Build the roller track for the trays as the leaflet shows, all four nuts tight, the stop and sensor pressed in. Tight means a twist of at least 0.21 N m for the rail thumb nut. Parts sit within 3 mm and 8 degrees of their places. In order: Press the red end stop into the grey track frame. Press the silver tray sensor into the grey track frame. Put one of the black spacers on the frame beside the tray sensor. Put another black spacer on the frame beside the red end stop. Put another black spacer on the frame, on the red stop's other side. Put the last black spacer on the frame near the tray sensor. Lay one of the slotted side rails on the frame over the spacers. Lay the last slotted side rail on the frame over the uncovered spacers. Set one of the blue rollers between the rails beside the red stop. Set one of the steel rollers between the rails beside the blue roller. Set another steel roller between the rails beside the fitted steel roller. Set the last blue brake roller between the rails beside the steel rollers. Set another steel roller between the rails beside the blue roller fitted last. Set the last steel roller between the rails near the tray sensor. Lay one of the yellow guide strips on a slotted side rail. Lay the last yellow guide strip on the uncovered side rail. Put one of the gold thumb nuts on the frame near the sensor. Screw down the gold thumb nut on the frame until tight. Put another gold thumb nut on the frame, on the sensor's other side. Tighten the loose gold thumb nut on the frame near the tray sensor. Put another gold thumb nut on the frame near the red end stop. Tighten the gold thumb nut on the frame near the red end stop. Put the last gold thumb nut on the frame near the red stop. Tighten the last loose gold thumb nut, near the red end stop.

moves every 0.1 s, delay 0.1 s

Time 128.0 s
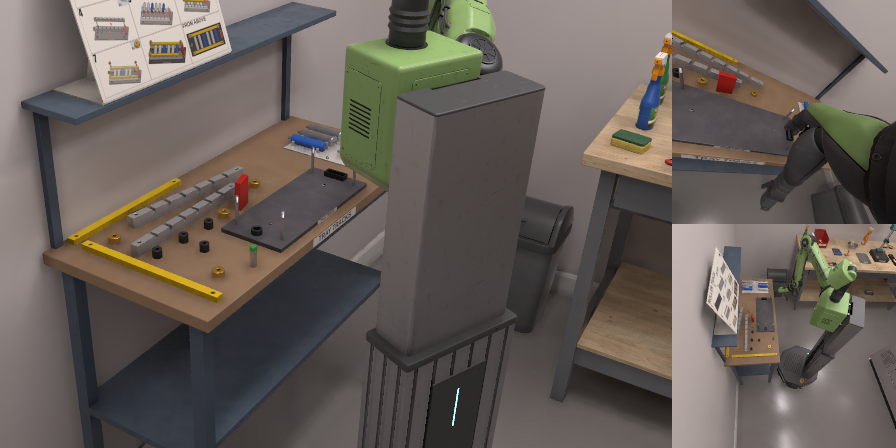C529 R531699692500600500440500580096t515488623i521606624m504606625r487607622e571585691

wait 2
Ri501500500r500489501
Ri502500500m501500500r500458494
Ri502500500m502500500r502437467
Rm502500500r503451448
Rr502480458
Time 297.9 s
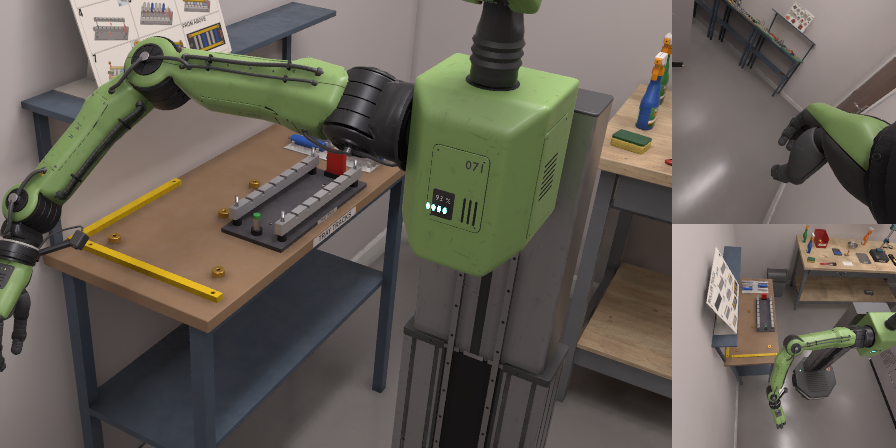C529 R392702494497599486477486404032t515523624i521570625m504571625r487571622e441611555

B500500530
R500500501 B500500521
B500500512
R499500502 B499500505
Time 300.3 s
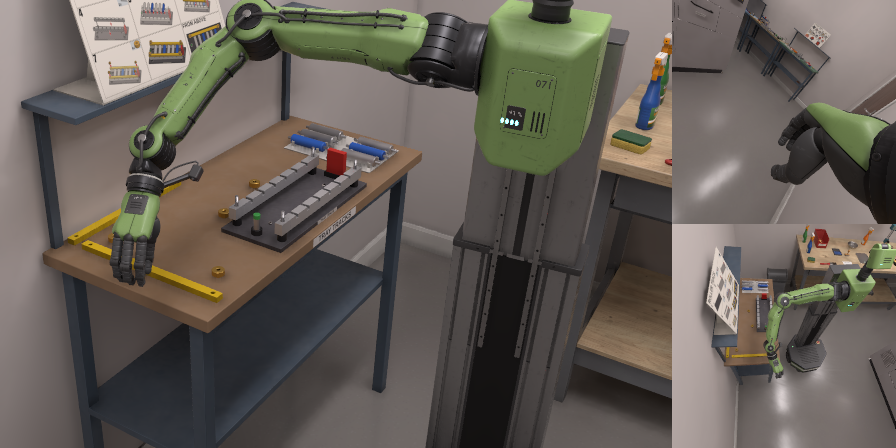C529 R433702567498599486486486402032t515523624i521570625m504571625r487571622e478611637

B426500501
B427500501
B429500501
B430500501
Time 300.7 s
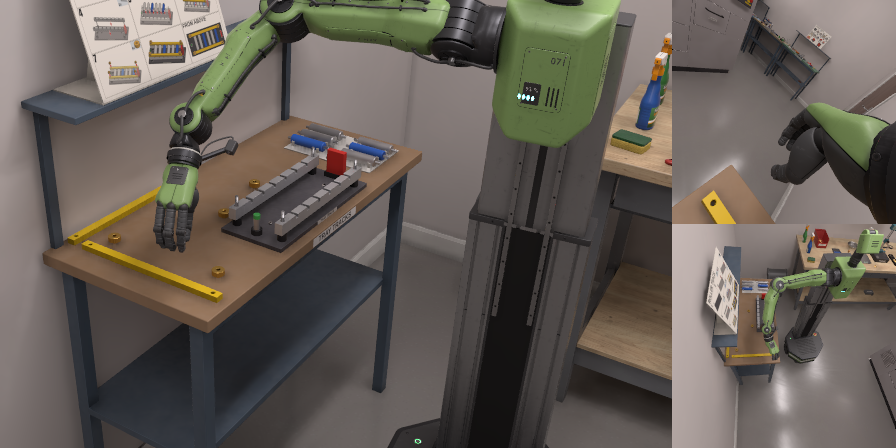C529 R445702596498599486487486402032t515523624i521570625m504571625r487571622e490611666

B432500501
B435500501
B439500501
B443500501
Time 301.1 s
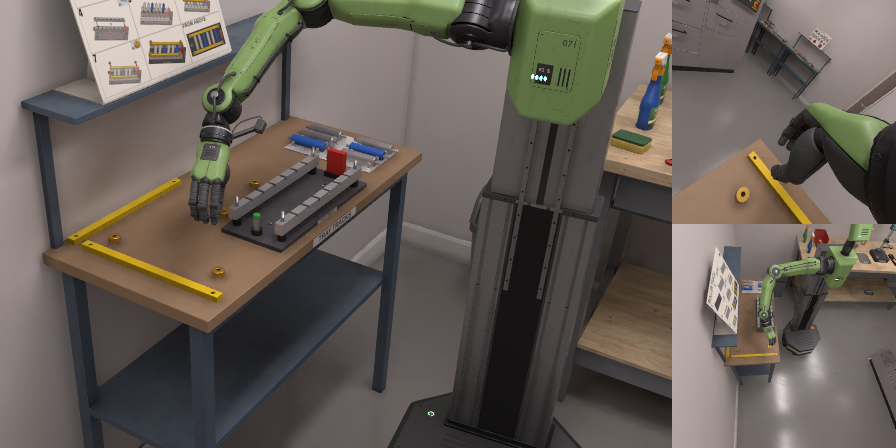C529 R457702622498599486487486402032t515523624i521570625m504571625r487571622e501611692

B447500501
B451500501
B456500501
B461500500
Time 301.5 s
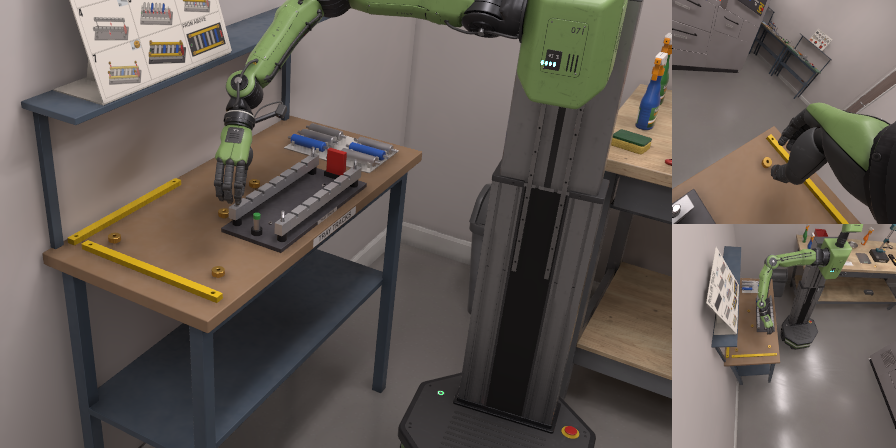C529 R465702642498599486487486402032t515523624i521570625m504571625r487571622e509611711

B467500500
B473500500
B478500500
B484500500
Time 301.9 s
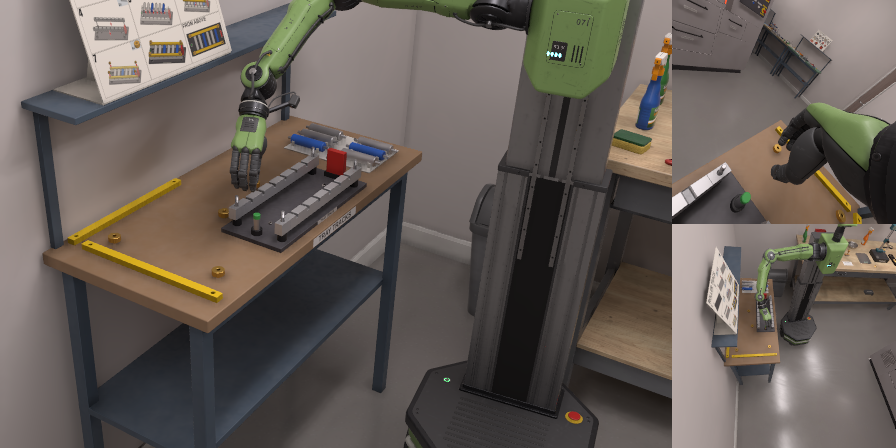C529 R471702655498599486487486402032t515523624i521570625m504571625r487571622e514611722

B490500500
B496500499
B499500489
B501500473
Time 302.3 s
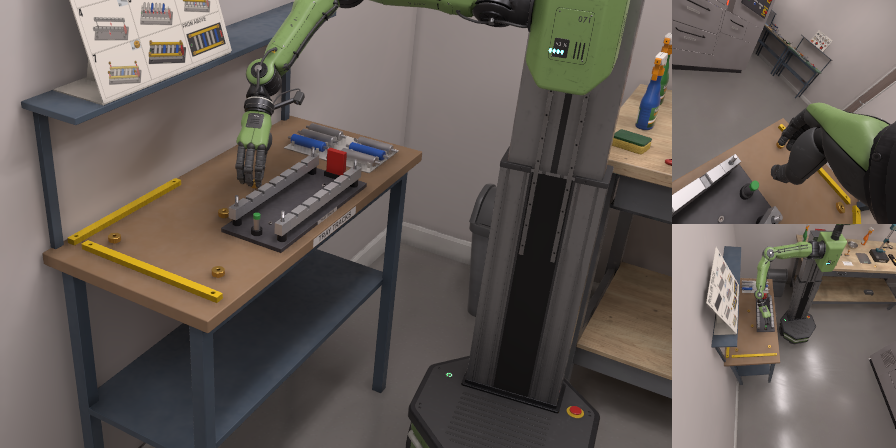C529 R472702658498599486487486402032t515523624i521570625m504571625r487571622e515611726

R499500501500501499500 B501500460
B500500459
B499500472
hold
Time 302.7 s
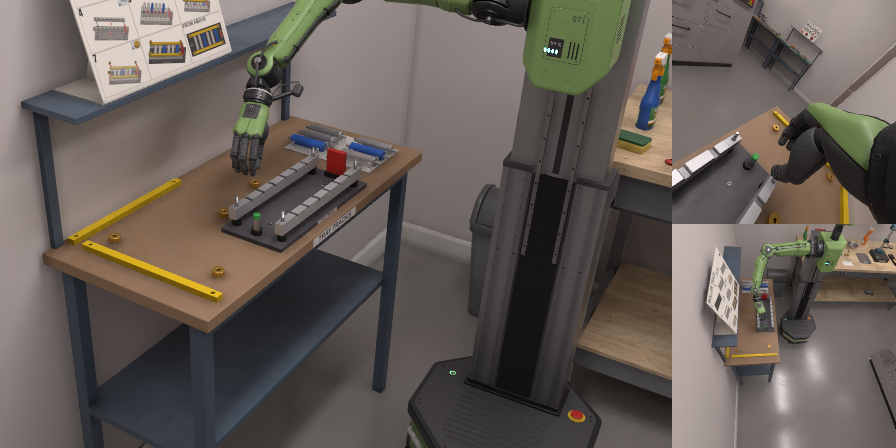C529 R468702677498599486476486404032t515523624i521570625m504571625r487571622e519611739

R501500496 B500500499
B501500499
B501500496
B500500493
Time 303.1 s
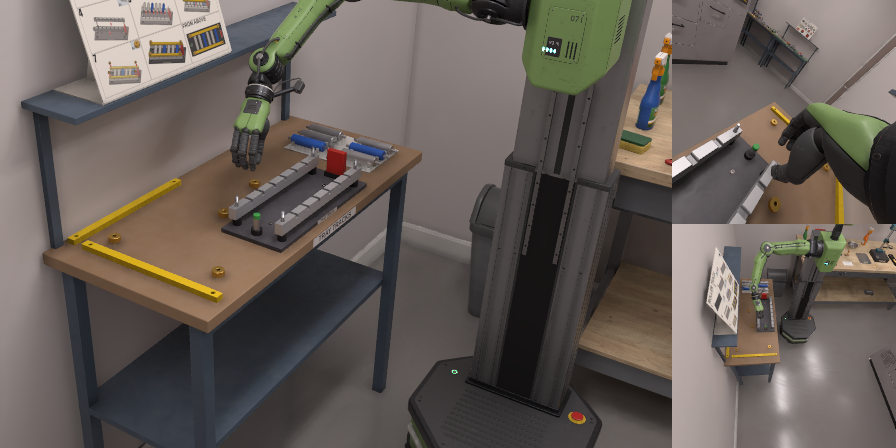C529 R468702678497599486475486404032t515523624i521570625m504571625r487571622e519611740

B499500491
B500500490
B500500489
R500500499 B500500487
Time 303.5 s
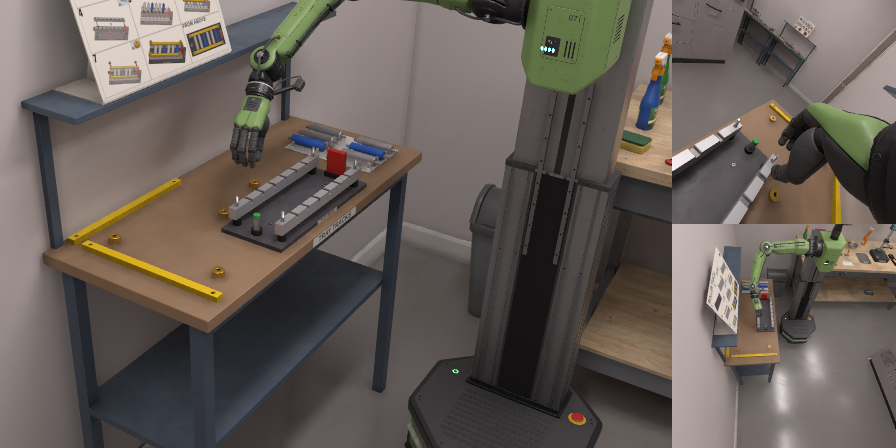C529 R468702683497599486472486405032t515523624i521570625m504571625r487571622e520611743

B500500486
B500500485
B500500485
B500500484
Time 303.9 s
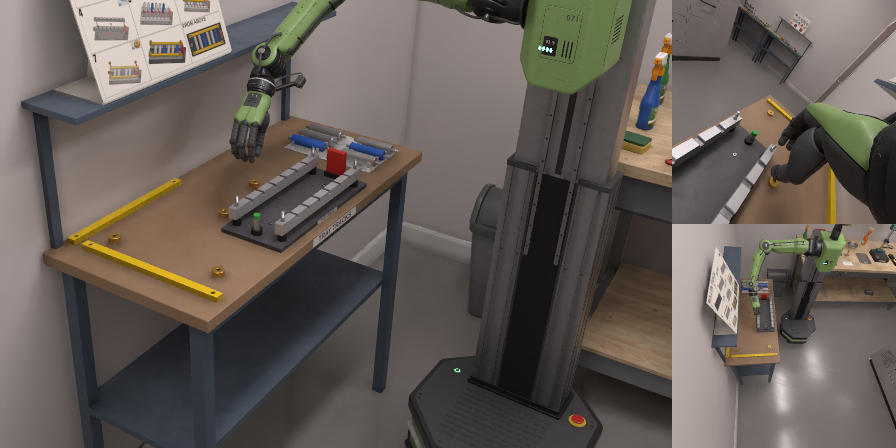C529 R467702691496599486468486406032t515523624i521570625m504571625r487571622e522611749

B500500483
B500500482
B500500482
B500500482
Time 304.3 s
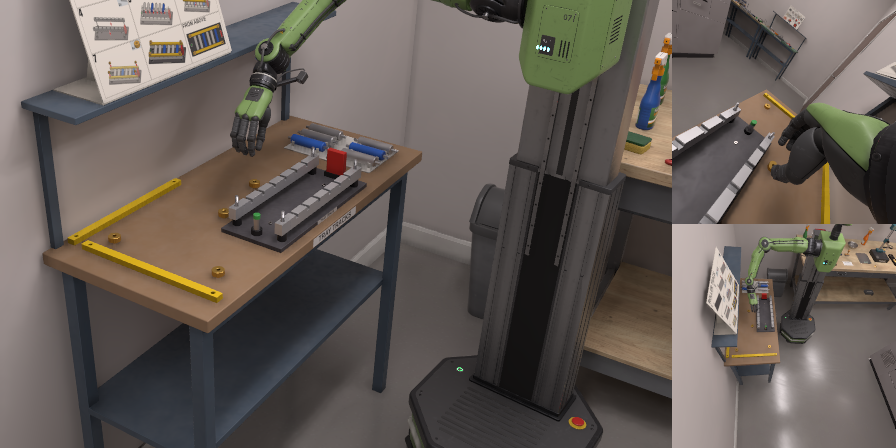C529 R467702700496599486463486408032t515523624i521570625m504571625r487571622e525611755

B500500482
B500500483
B500500483
B500500484
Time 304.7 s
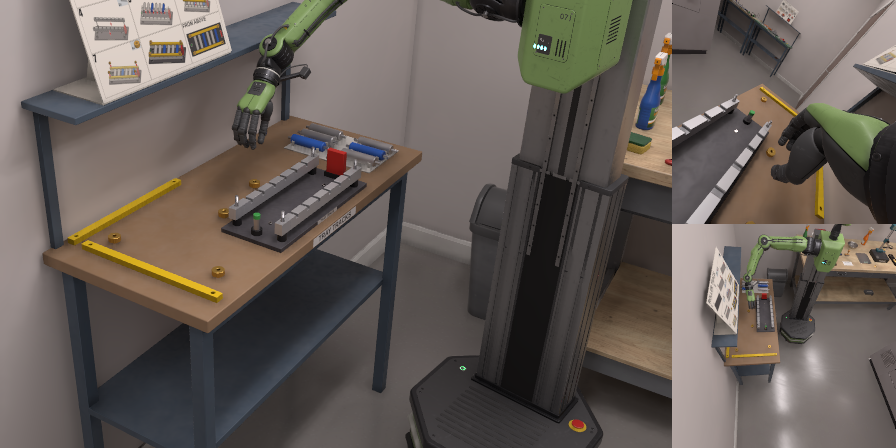C529 R467702709495599487459486410032t515523624i521570625m504571625r487571622e528611761

B500500484
B500500485
B500500486
B500500487
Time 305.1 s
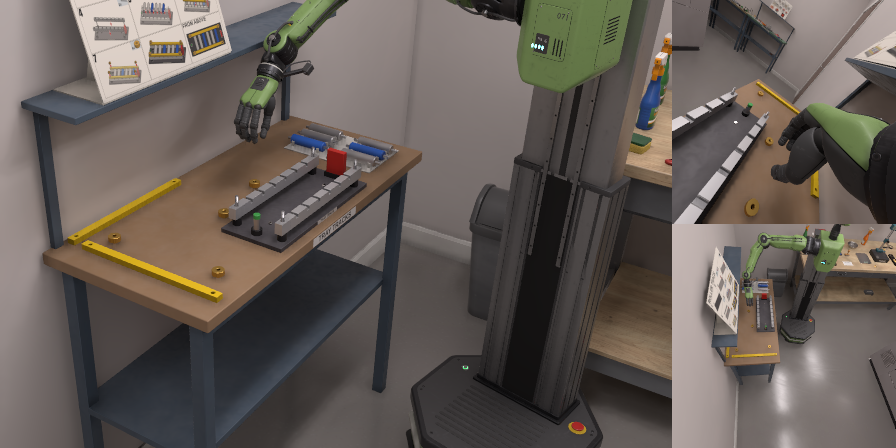C529 R468702717494599487454486412032t515523624i521570625m504571625r487571622e531611766

B500500489
B500500490
B500500492
B500500493
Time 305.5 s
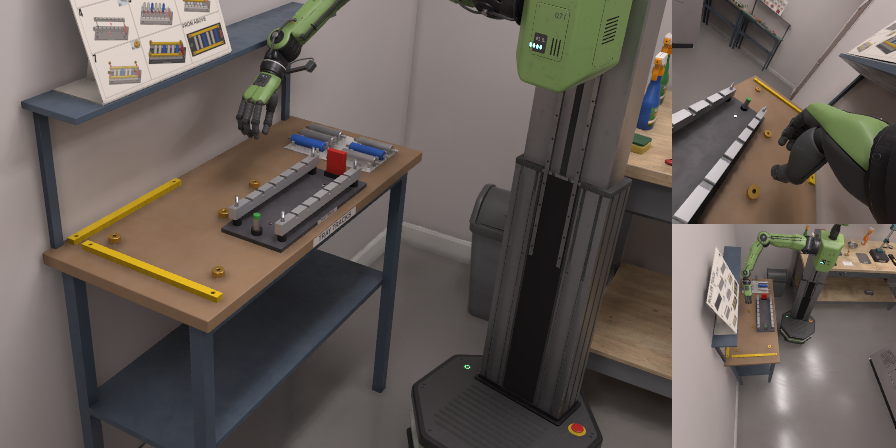C529 R468702723494599487451486414032t515523624i521570625m504571625r487571622e533611770

B500500495
B500500496
hold
hold
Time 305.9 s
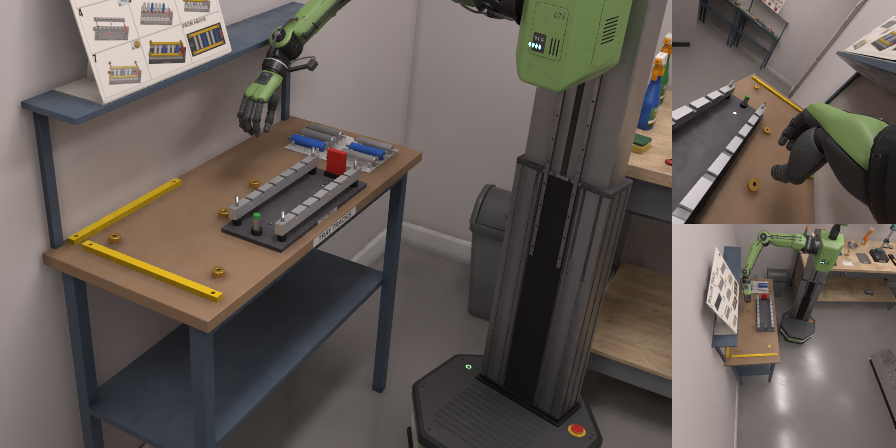C529 R469702725494599487450486414032t515523624i521570625m504571625r487571622e534611771

B500500499
B500500497
B500500495
B500500493
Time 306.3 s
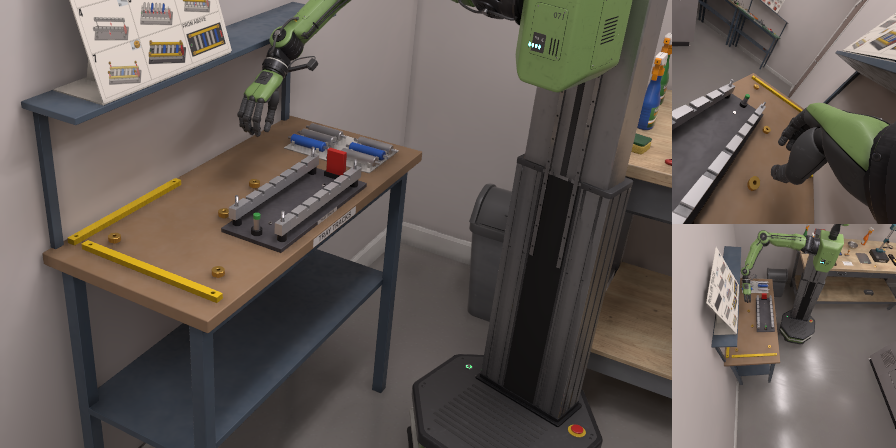C529 R469702726494599487450486415032t515523624i521570625m504571625r487571622e534611772

B500500492
B500500492
B500500492
B500500492
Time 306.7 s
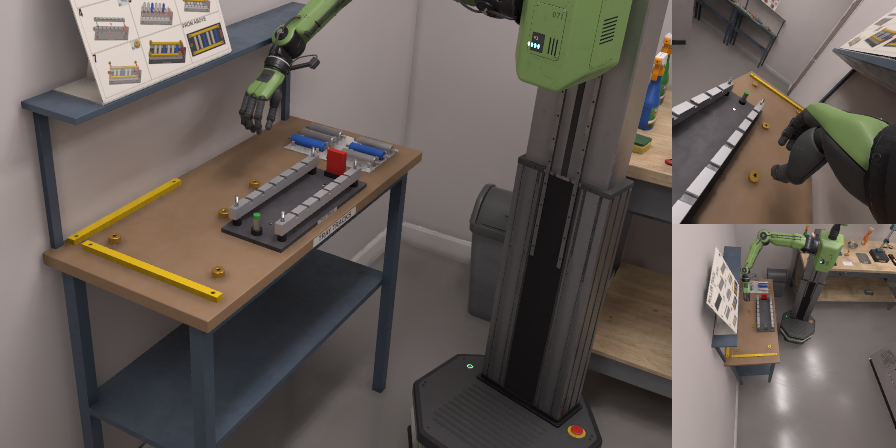C529 R469702730493599487448486416032t515523624i521570625m504571625r487571622e536611774

B500500492
B500500493
B500500494
B500500496
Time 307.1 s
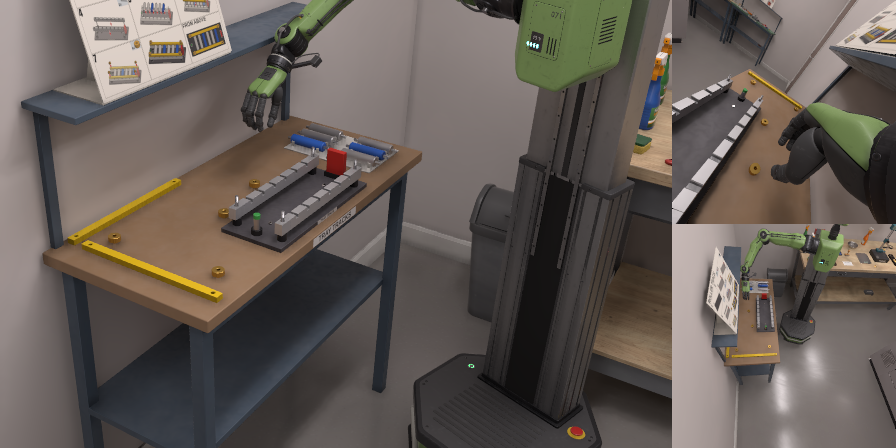C529 R470702734493599488446486417032t515523624i521570625m504571625r487571622e537611776

B500500497
hold
hold
hold
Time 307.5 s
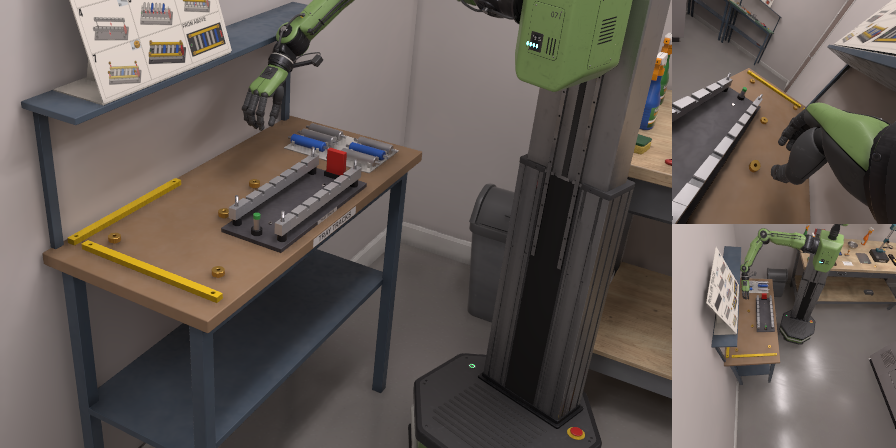C529 R470702735493599488445486417032t515523624i521570625m504571625r487571622e538611777

hold
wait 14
R501497490
R502494479
R502490471
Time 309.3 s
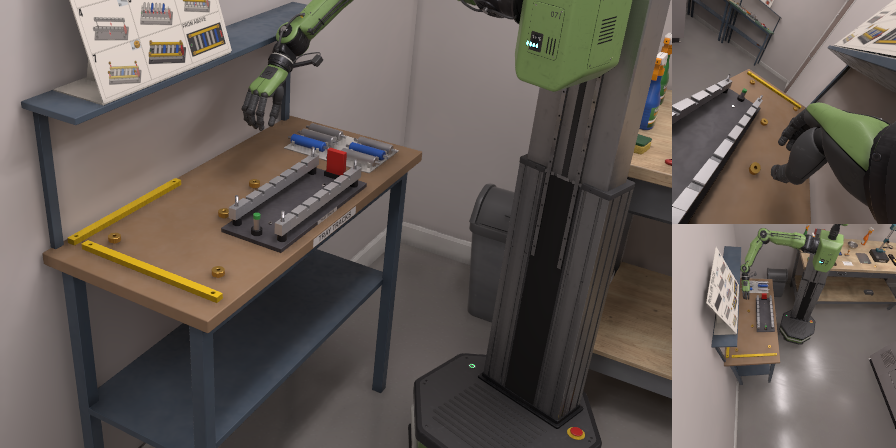C529 R470701731493599488446486417032t515523624i521570625m504571625r487571622e537610776

R501486469
R500486474500499500500
R499488481501499501500
R499493490
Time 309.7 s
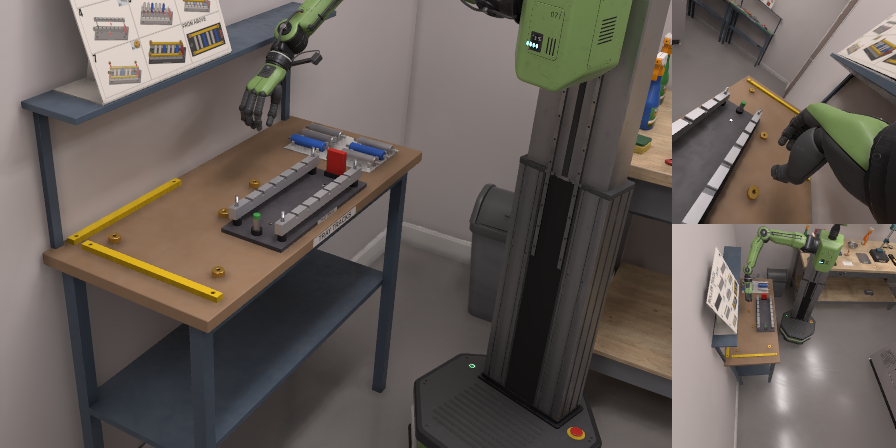C529 R470695720493599488446486417032t515523624i521570625m504571625r487571622e533604772

hold
hold
hold
R501501500
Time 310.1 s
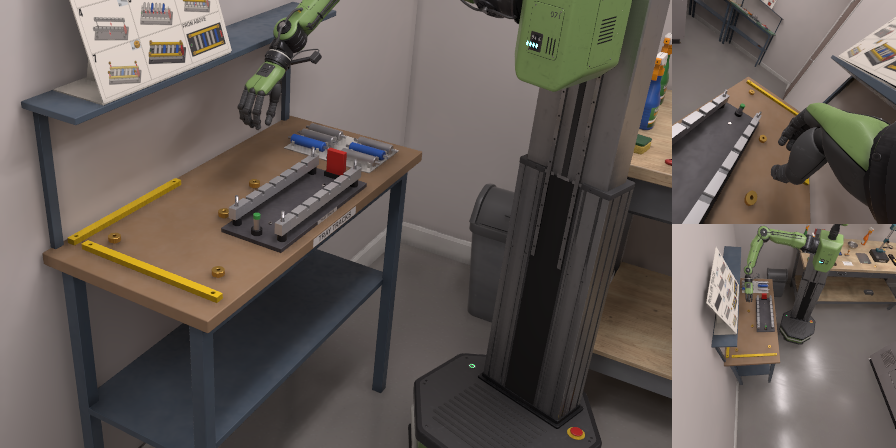C529 R470695719493599488446486417032t515523624i521570625m504571625r487571622e533604771

R500506499e501507501
R500514499e500515501
R500521500e500521501
R499526500e501523501
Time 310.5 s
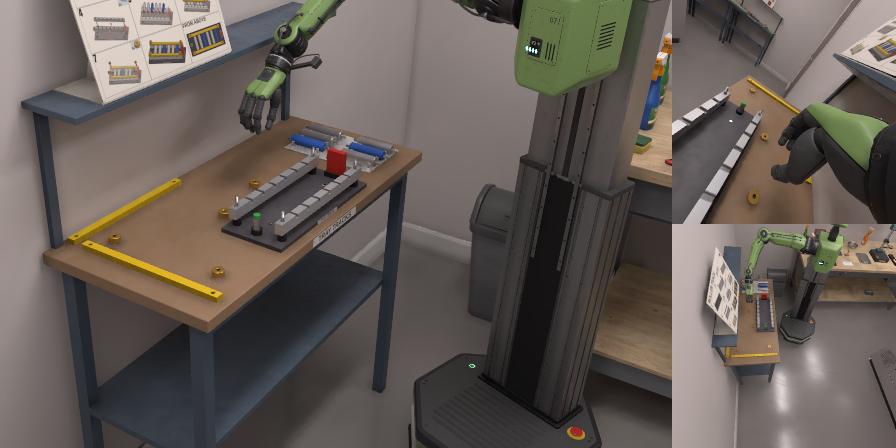C529 R470700719492599488446486417032t515523624i521570625m504571625r487571622e533609771

R500528500e501524502
R500527499e501524501
R499525499e501523501
R498523499e500522500
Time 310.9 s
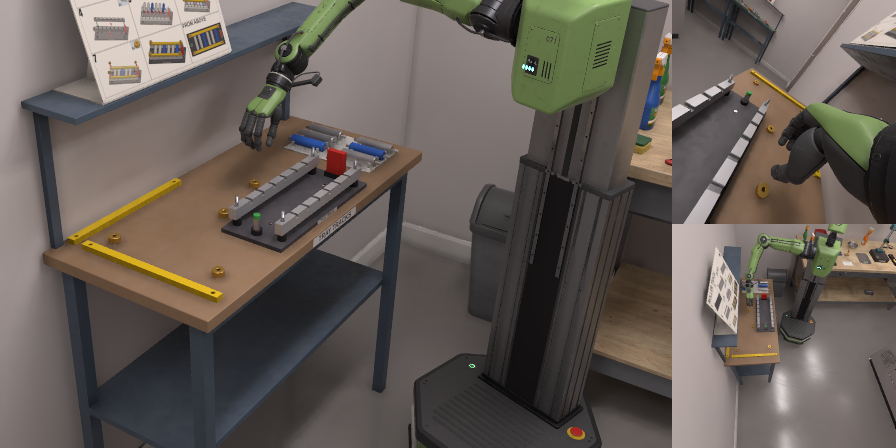C529 R470711720492599489446486417032t515523624i521570625m504571625r487571622e533620772

R498524499e500523501
R498525499e500523501
R498525499e500523501
R498523498e500522500
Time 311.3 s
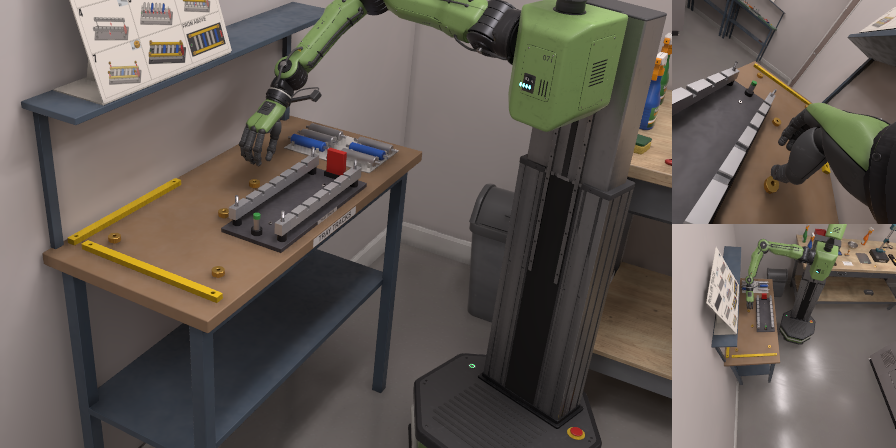C529 R470721720492599489446486417032t515523624i521570625m504571625r487571622e533630772

R498518498e500521499
R498511499e500514499
hold
hold
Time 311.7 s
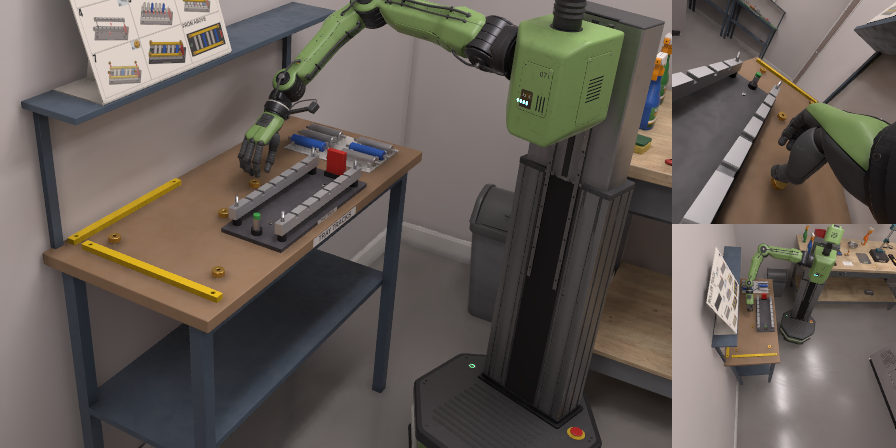C529 R469727719493599488446486417032t515523624i521570625m504571625r487571622e533636771

hold
hold
hold
B499500497
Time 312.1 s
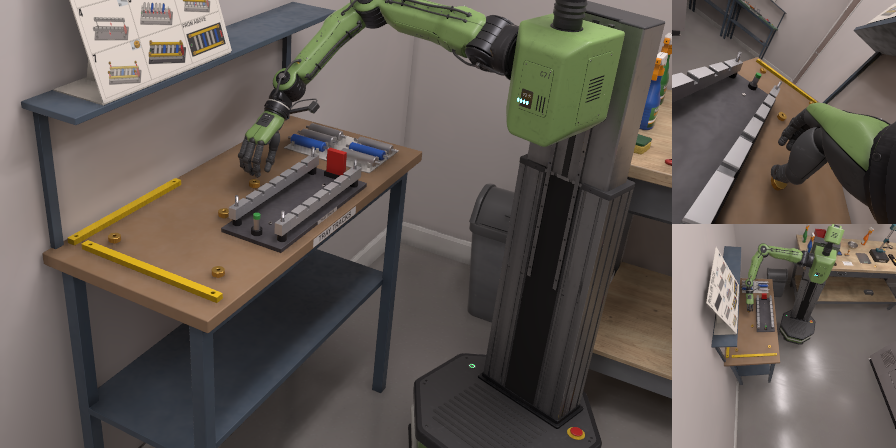C529 R469726719492599488446486417032t515523624i521570625m504571625r487571622e533635771

B495500485
R501500500 B488500466
R502500502 B483501451
R502499504 B481501444
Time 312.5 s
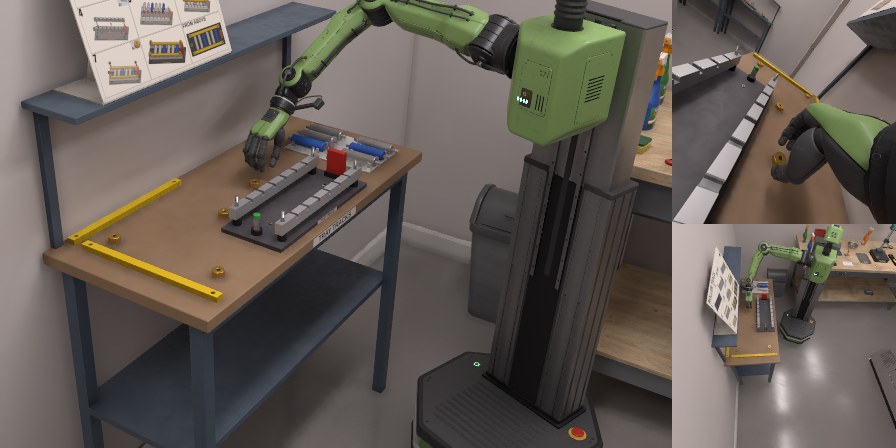C529 R475727736492599490439487422032t515523624i521570625m504571625r487571622e543635783

B482501448
R500500499 B487501461
R499500497500500500500 B493500480
hold
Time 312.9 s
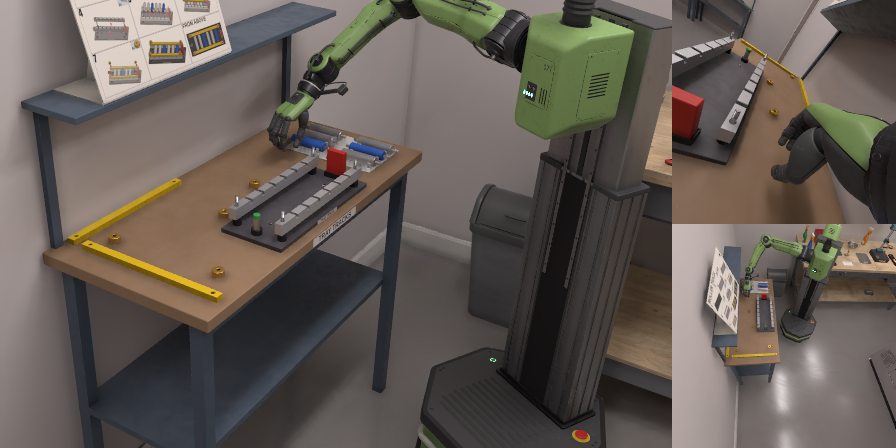C529 R486726761490599490430486430032t515523624i521570625m504571625r487571622e558636798

R498501497
hold
hold
R501499500
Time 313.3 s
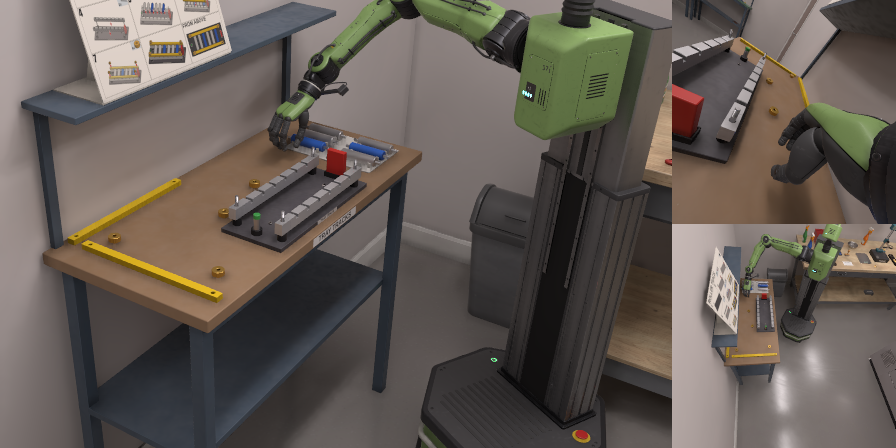C529 R485727760490599490431486429032t515523624i521570625m504571625r487571622e558636798

hold
hold
hold
hold
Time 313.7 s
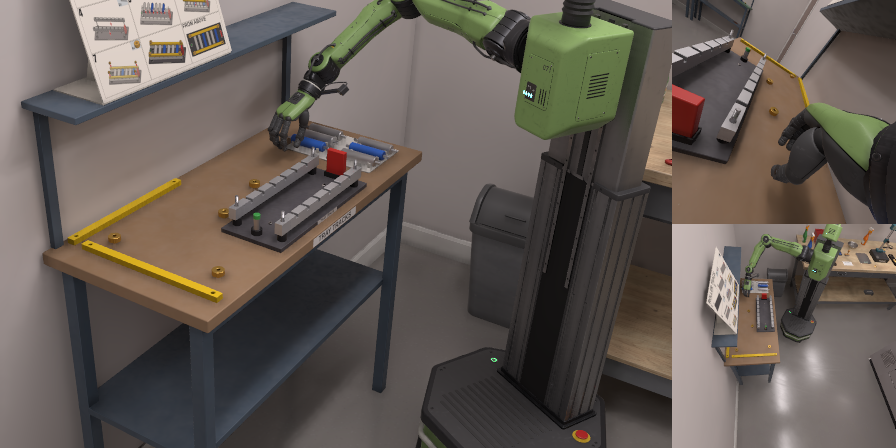C529 R485726759490599490431486429032t515523624i521570625m504571625r487571622e558635798

R502503515501496499500
R504506530502492497500
R505502542502489497500
R507495547501486497500
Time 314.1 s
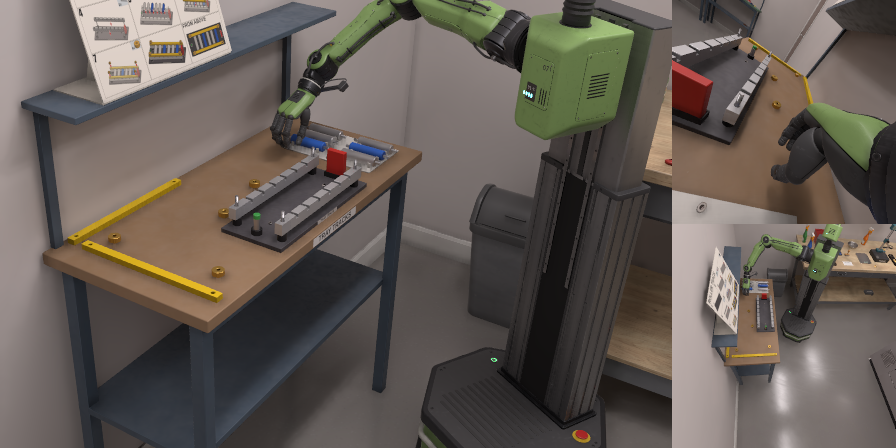C529 R487728770494599491438489422032t515523624i521570625m504571625r487571622e559637798

R512492544499486497500
R517492536498488496500
R516497525499492496500
R513503516501495497500
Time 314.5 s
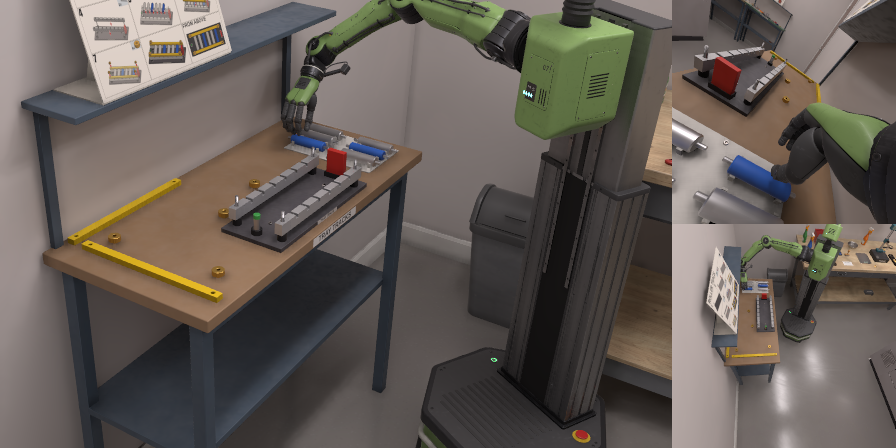C529 R494725786500599488451490413032t515523624i521570625m504571625r487571622e560640800

R508507508502498498500
R504507503503500499500
hold
hold
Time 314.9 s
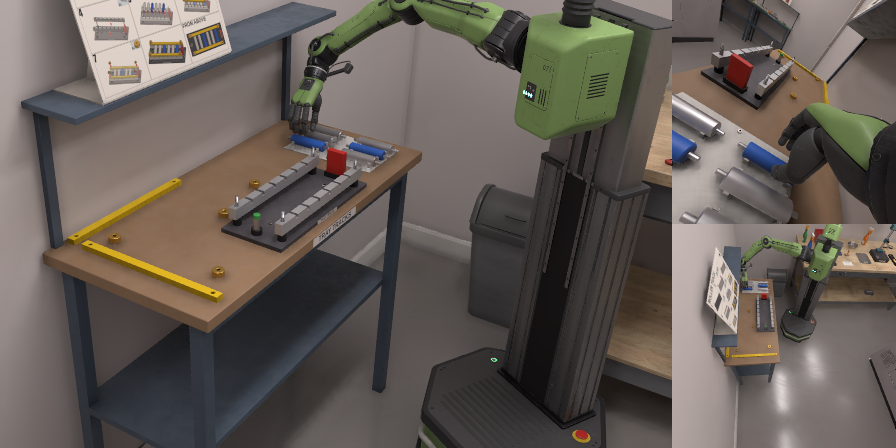C529 R496727788502600491453493412032t515523624i521570625m504571625r487571622e560640800

R500500500
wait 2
R501504499502499500500
R502509498505499499500
R501512497506500499500
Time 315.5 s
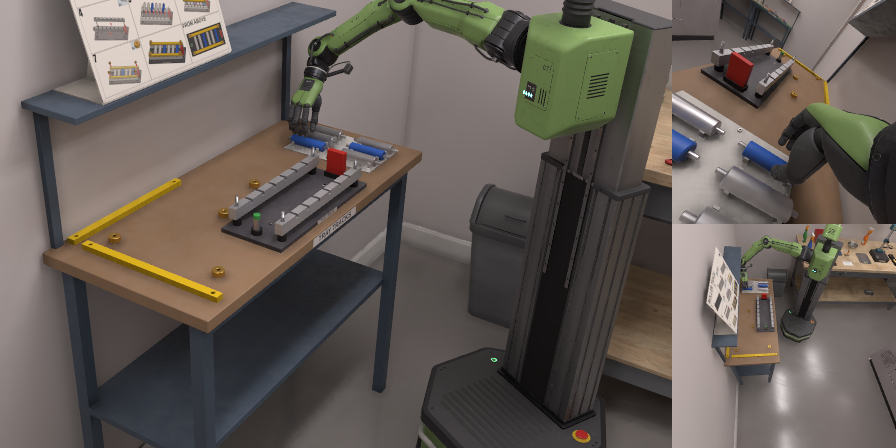C529 R497729788502600493453495412032t515523624i521570625m504571625r487571622e559639799

R500512498507501499500
R500512499507501499500
R500511498507501499500
R499509498506501500500
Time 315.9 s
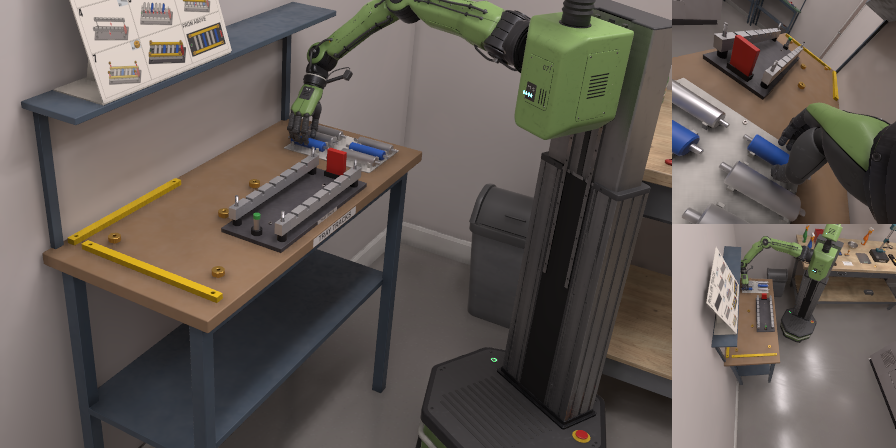C529 R497734788505600503452505412032t515523624i521570625m504571625r487571622e556638796

R499506499504501500500
R500502499502500500500
hold
R500500500
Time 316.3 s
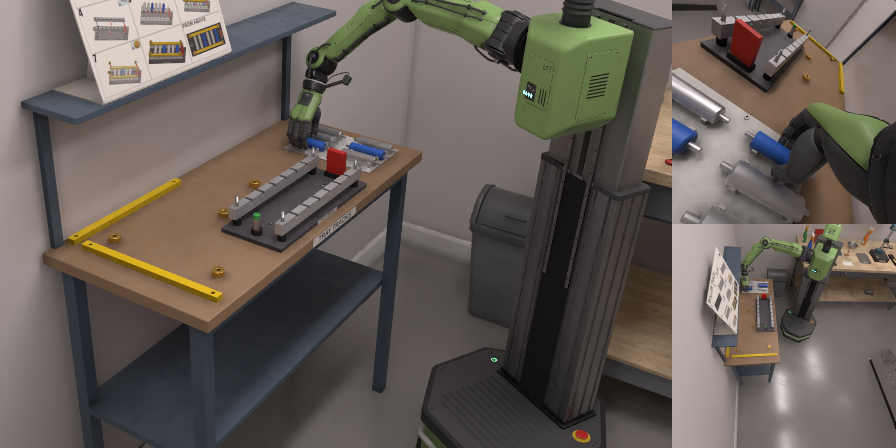C529 R497736787505600508452510413032t515523624i521570625m504571625r487571622e555638795

Rt500504500i500496500m500496500r500495500
Rt500505500i500495500m500495500r500494500
Rt500505500i500495500m500495500r500494500
Rt500499500i500495500m500495500r500494500
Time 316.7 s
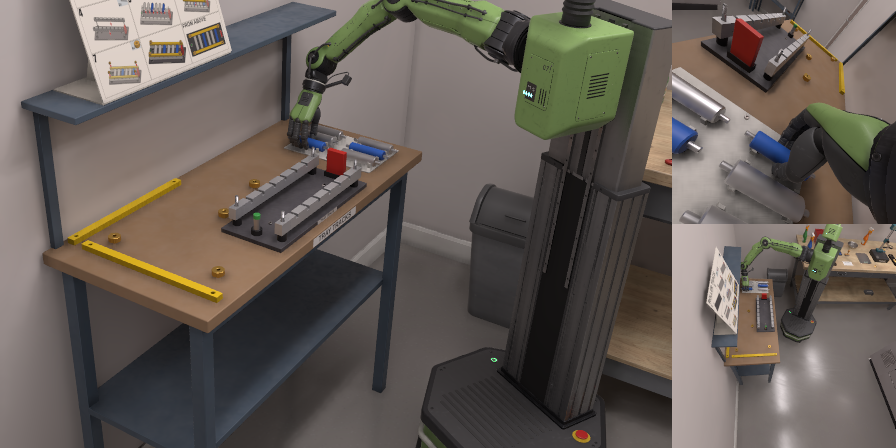C529 R496736787505600508452510413025t515526625i521567626m504567625r487566622e555638795

Rt500501500i500499500m500499500r500499500
Rt501508498i499497499m500499499r500498499
Rt501516496i499494498m500498499r500497499
Rt502520494i499491497m500496498
